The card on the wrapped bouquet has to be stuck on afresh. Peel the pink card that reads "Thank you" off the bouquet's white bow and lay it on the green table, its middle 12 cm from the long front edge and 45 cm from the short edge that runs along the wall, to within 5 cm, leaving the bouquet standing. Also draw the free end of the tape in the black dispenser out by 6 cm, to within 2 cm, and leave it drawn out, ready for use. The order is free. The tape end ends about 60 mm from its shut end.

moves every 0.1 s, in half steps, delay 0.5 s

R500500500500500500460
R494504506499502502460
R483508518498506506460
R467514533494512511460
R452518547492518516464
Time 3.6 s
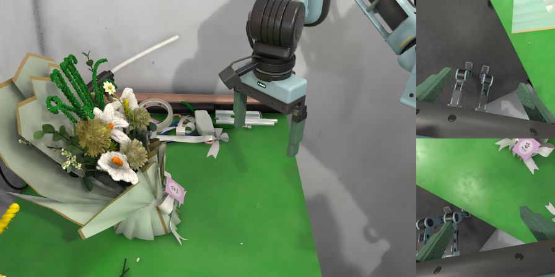C535 R533632442500600500430500571110e570564508 L589613349500600500430500571110e645586304

R442524558491522520500
R433528566492524523500
R430530567492526525500
R430530569490526524500
R429528571490526524500
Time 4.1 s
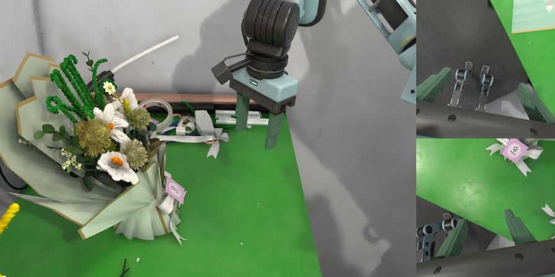C535 R526635448492600497436498577047e574565512 L589613349500600500430500571110e645586304

R429528571492526525500
R429528571492526525500
R428528573490526524500
R427530570490526524500
R428530568490524524500
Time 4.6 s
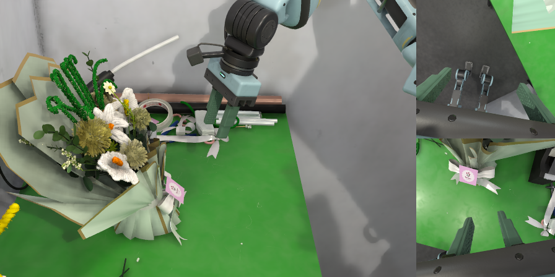C535 R505644469468594492459494591040e581567517 L589613349500600500430500571110e645586304

R431528565492524525500
R434524562492524523500
R450518548492518516500
R464512536495514513500
R480506521497508508500
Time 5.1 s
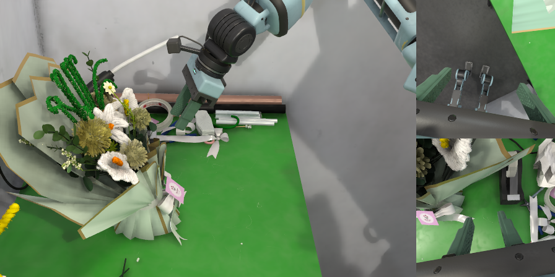C535 R488651486448585493481496598040e580572520 L589613349500600500430500571110e645586304

hold
R498500499
hold
hold
R496506501
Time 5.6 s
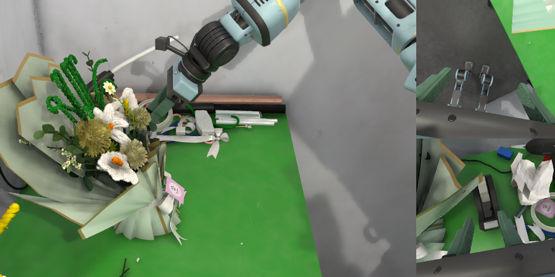C535 R476656498436577497496500600040e576577520 L589613349500600500430500571110e645586304

R487514500
R477524499500498500500
R469532498500496500500
R471534498
R475526498500498500500
R482518498
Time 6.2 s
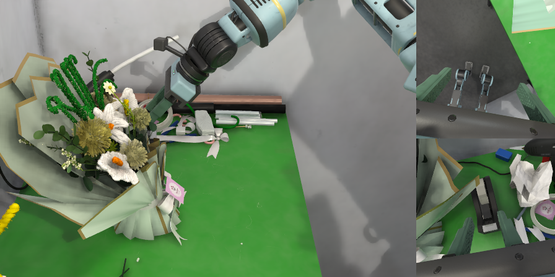C535 R475657498436577497496500600040e574578520 L589613349500600500430500571110e645585304

R485514499
R490512499
hold
hold
R502498501499500502473
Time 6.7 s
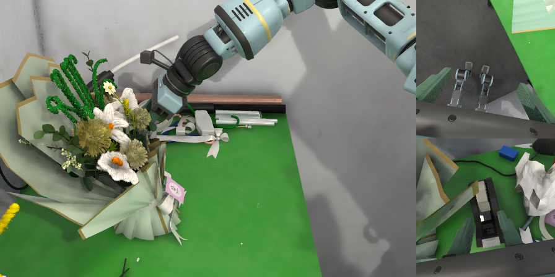C535 R468665498436577496494500600040e568584518 L589613349500600500430500571110e645586304

hold
R500500500500500500500
hold
hold
R506500500
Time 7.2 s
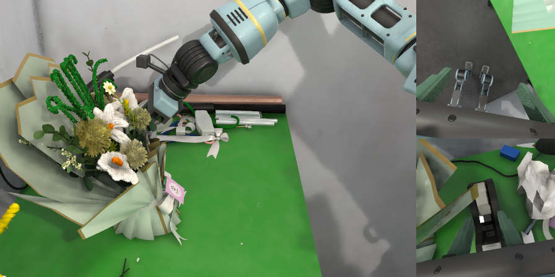C535 R467666497436577496494500600035e566586518 L589613349500600500430500571110e645586304

R515500501501500498500
R529500502501500496500
R539500503500500494500
R546498503500500494500
R546496503500500494500
R540494501500500494500
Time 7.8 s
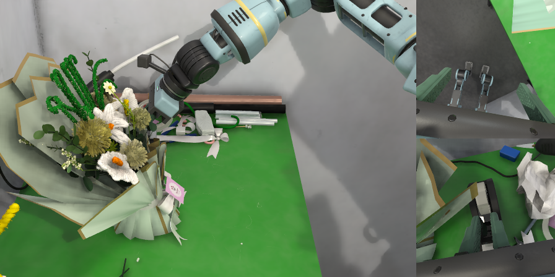C535 R468666498436577496494500600017e567585518 L589613349500600500430500571110e645586304

R532494500
R519496500501500498500
R509496499501500498500
hold
hold
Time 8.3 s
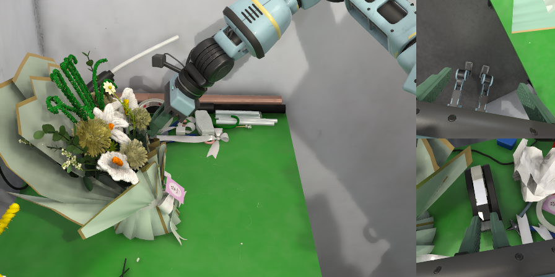C535 R478666498439579496493500600017e573578519 L589613349500600500430500571110e645586304

R500498500500498500540
R500500500500500500540
R500500500500500500540
R501500498500500500531
R500500500
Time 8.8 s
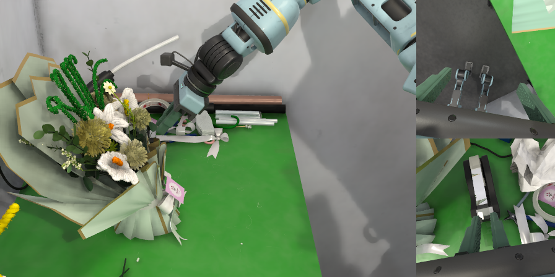C535 R481665498441580496494500600017e575577519 L589613349500600500430500571110e645585304

hold
hold
R502490501e507500504
R506472500
R512458489
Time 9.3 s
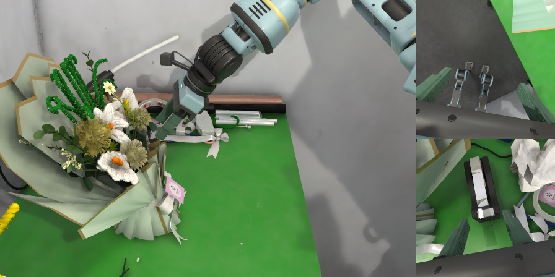C535 R481665498441580496494500600066e575577519 L589613349500600500430500571110e645586304

R521452471502500501500
R527464446501502503500
R534486419499504504500
R536502402499504504500
R536504396500504506500e482536509
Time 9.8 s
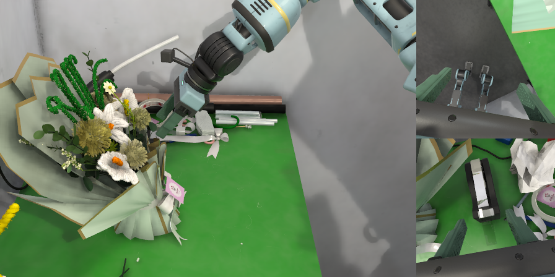C535 R482661498441580496494500600066e578575520 L589613349500600500430500571110e645585304

R538506397500504506500e471544505
R536510394500504506500
R533516399
R531520405499502504500
R527518422499504504500
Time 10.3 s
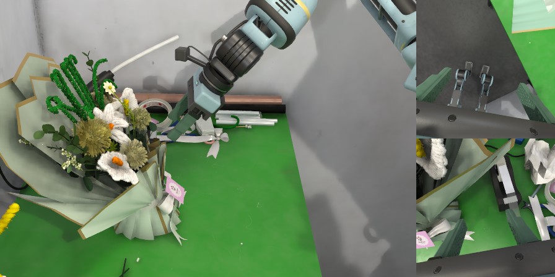C535 R491655479438579498497500600066e578576521 L589613349500600500430500571110e645585304

R521512446
R512506470
hold
R501502498
hold
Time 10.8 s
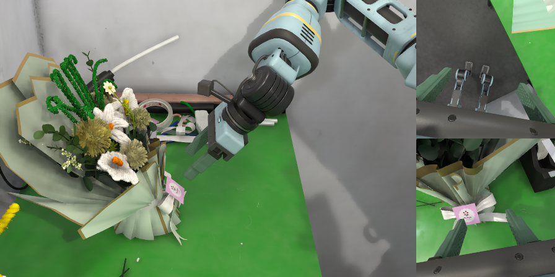C535 R500659451434575500500500600066e563590517 L589613349500600500430500571110e645585304

hold
hold
R489512501
R478524501
R474532502
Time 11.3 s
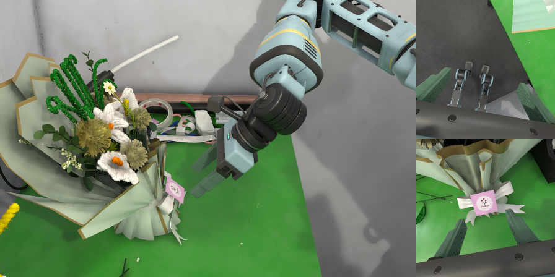C535 R502660446434575500501500600066e560593515 L589613349500600500430500571110e645586304

R474530502499500502500
R478526503
R484518503
R491510501
hold
hold
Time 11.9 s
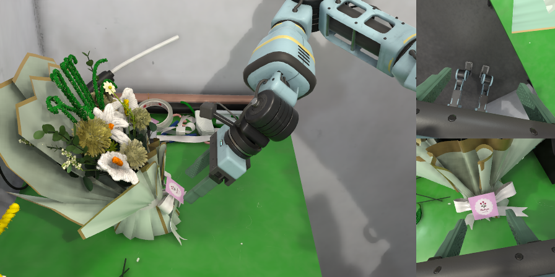C535 R497666446434575500501500600066e557596514 L589613349500600500430500571110e645586304

hold
R500498500500500500473
hold
R500500500
hold
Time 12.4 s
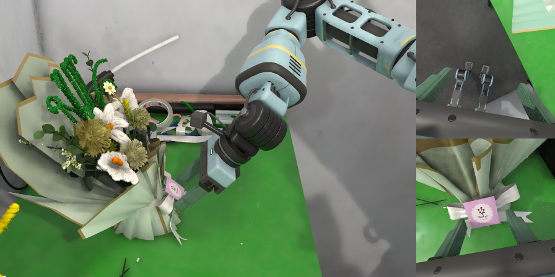C535 R495669447434575500501500600066e556598513 L589613349500600500430500571110e645586304

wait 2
R500500500501500496500
R504498499501500490500
R507494498500500483500
R511490499500502477500
R519484500500502470500
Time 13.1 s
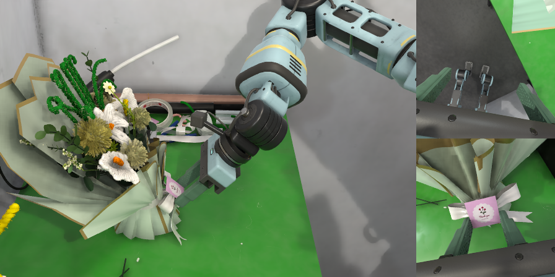C535 R495669447434575500501500600045e556598513 L589613349500600500430500571110e645586304

R534476499500500468500
R536474500500500470500
R528478499499500478500
R517488500500500487500
hold
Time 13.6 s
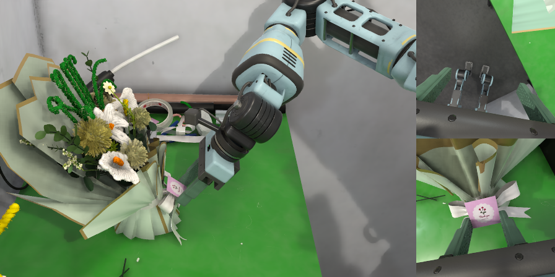C535 R497667446445584501501500600045e557597513 L589613349500600500430500571110e645586304

hold
R500500500
hold
R506502500499500496500
R515506501499500491500
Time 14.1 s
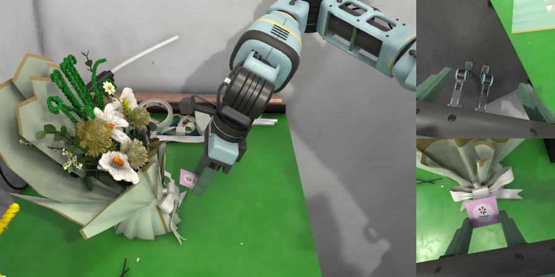C535 R504662446463593501501500600045e558595514 L589613349500600500430500571110e645586304

R528512503499500485500
R545520505500500475500
R557526507500500468500
R563530509501500466500
R564528509499500466500
R561528508500500464500e499510502
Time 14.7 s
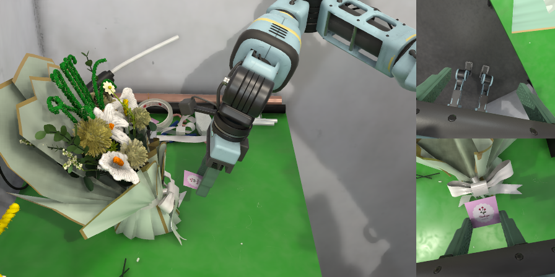C535 R507663447469595500501500600045e558595514 L589613349500600500430500571110e645586304

R557538507499500472500
R556554509501500485500
R549554511
R533546507
R518534504
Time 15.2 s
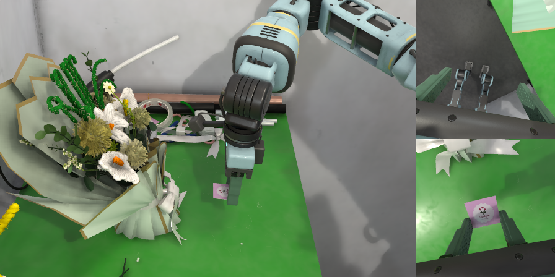C535 R525672449502600500501500600045e559595514 L589613349500600500430500571110e645586304

R508528501
R503518499
R500508500
hold
hold
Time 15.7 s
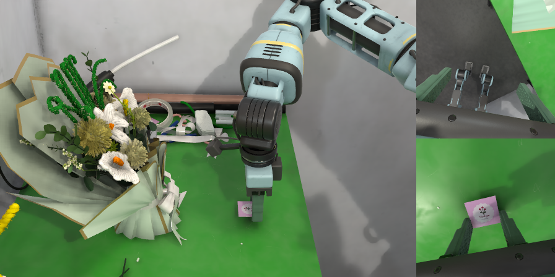C535 R534683451506600500501500600045e559595514 L589613349500600500430500571110e645586304

R500500500500500500521
hold
hold
hold
R500494500
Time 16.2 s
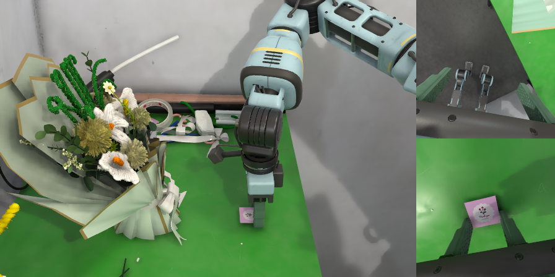C535 R535686451506600500501500600046e558596514 L589613349500600500430500571110e645586304

R500482500
R500462500
R499444502
R499432504
R499432502
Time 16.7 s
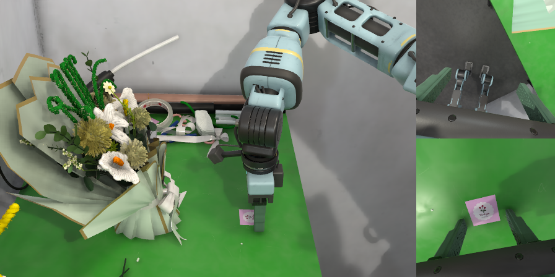C535 R535685451506600500501500600066e558596514 L589613349500600500430500571110e645586304

R500442500
R499458497e510498508
R499476497
hold
hold
